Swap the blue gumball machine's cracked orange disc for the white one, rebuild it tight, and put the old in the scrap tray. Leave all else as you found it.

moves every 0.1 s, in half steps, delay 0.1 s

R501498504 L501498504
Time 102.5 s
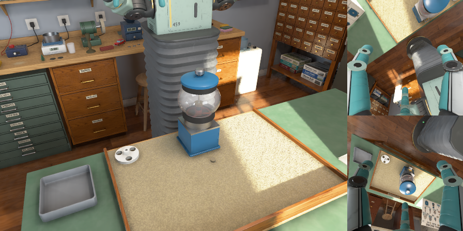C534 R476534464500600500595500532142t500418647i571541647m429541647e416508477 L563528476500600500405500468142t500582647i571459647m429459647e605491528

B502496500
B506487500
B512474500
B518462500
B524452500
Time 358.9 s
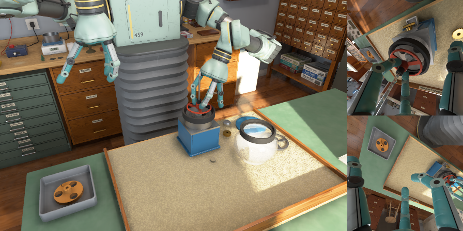C534 R454568400500600500593500537083t500398636i520512646m480511646e390523426 L521611434460588475575547547076t500601637i516491649m484492648e590586494

Rt500501500
Rt500501500 L500500500
L501500501
Rt500498499 L503502503
L501502504
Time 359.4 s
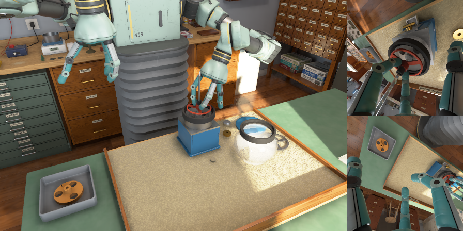C534 R454568400500600500593500537082t500400637i520512646m480511646e390523426 L520611434460588475575547547076t500601637i516492649m484492648e590587494

hold
Rt500501501
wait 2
Rt500501500 L500502503
Rt500501500 L500508503
L500512503
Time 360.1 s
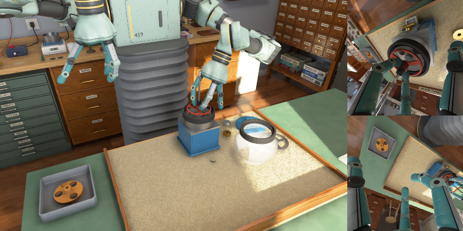C534 R454568400500600500593500537082t500399637i520512646m480511646e390523426 L521612434460588475575547547076t500601637i516492649m484492648e590587495

Rt500498499 L500514503
Rt500499499 L500514503
Rt500499499 L501516501
Rt500501500 L501516501
Rt500499500 L501514501
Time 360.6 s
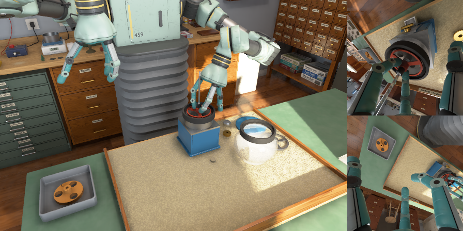C534 R454568400500600500593500537083t500399636i520512646m480511646e390523426 L520615434460588475575547547076t500601637i516492649m484492648e589589496

Rt500500501 L500510503
hold
Rt500502501
hold
hold
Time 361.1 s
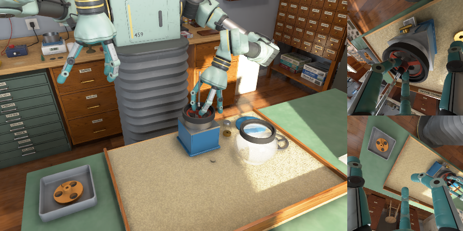C534 R454567400500600500593500537083t500399637i520512646m480511646e390523426 L521617434460588475575548547076t500601637i516492649m484492648e589590496

Rt500498499 Li504498500m496498500
hold
Li504498499m496498499
Rt500501501 Li504498500m496498500
L499498501i506497500m495497500
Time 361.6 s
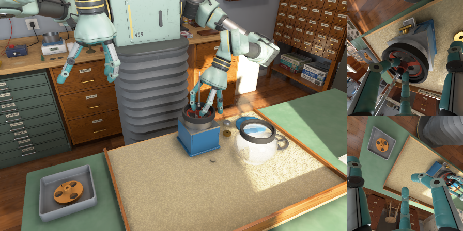C534 R454568400500600500593500537083t500398636i520512646m480511646e390523426 L521617434460588475575547547081t500601637i519490648m480490648e589590496

Li507497502m498499501
Rt500501500 Li505498502m500500501
Li500499500m501500500
Rt500500499 Li497501499m501499499
Rt500498499
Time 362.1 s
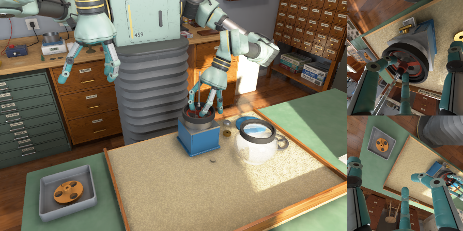C534 R454568400500600500593500537082t500400637i520512646m480511646e390523426 L521617434460588475575547547087t500601637i525487649m478489648e589590496

Rt500499500 Li498500499m500499499
Rt500499500 Li499500498m499499499
Rt500501500 Li500499499
Rt500501500 Li501499499
L500496503
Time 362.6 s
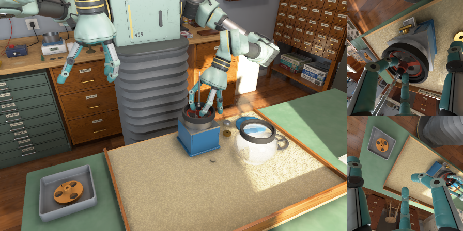C534 R454568400500600500593500537083t500399637i520512646m480511646e390523426 L521617434460588475575547547086t500601637i522487647m478487647e589590496

Rt500499499 L500488503
Rt500499500 L501474504
L503454506
L507440507
Rt500501501 L524438513501504499500
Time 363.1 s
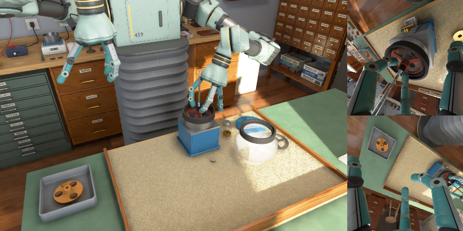C534 R454568400500600500593500537083t500398636i520512646m480511646e390523426 L521614434460588475575547547087t500601637i523487647m478487647e590589496

L544446519501506499500
L566464525503510494500
Rt500501500 L577482528504512493500
L577496528509516483500
Rt500500499 L572504525513520476500
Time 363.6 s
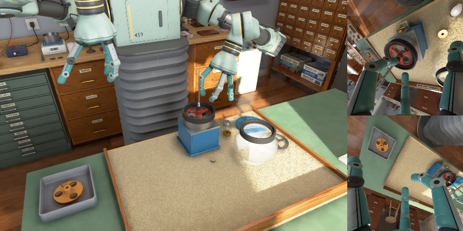C534 R454568400500600500593500537082t500400637i520512646m480511646e390523426 L531606437461590478578545544087t500601637i523487647m478487647e595581498

Rt500498499 L561510519515524469500
Rt500499499 L552512516516528465500
Rt500499500 L548520515515528461500
L545526515513526459500
L538540513512522463500
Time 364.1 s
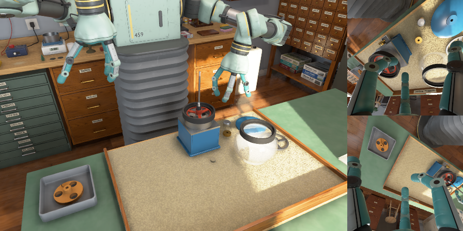C534 R454568400500600500593500537083t500398636i520512646m480511646e390523426 L543609441479597492592523533087t500601637i523487647m478487647e599571499

Rt500502501 L528556509510518468500
L517580506507512476500
Rt500501500 L507596504506506480500
Rt500498499 L501592504
L499574501502500490500
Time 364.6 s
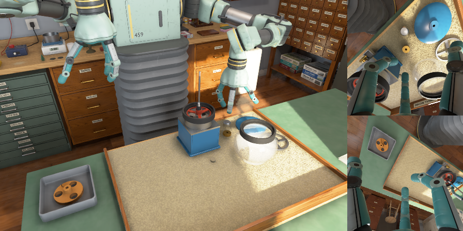C534 R454568400500600500593500537082t500400637i520512646m480511646e390523426 L548623443497600500597503524087t500601637i523487647m478487647e597570495

L499544501
Rt500502501
Rt500502501
Rt500501500 L500500503
Rt500499499
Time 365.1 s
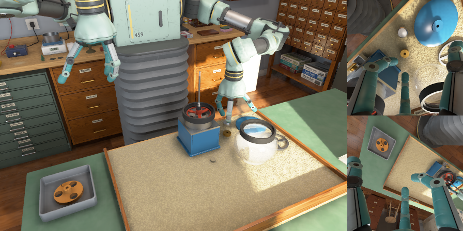C534 R454568400500600500593500537082t500400637i520512646m480511646e390523426 L548630443500600500597500524087t500601637i523487647m478487647e595574495

Rt500498499
Lt500482509i503498500m496498500
Lt500469510
Rt500501500 L499496504m497498500
Rt500501501 Lt500481502
Lt500484500
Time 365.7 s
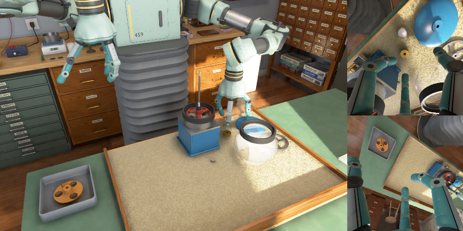C534 R454568400500600500593500537083t500398636i520512646m480511646e390523426 L548630443500600500597500524072t500572647i526485647m474485647e595574495

Lt500480500
Rt500501500 L500498503t500482500
Rt500501500 L499512501500496500500t500486500
L499528501500490500500t500489500
Rt500499499 L496554499500482500500t500488500
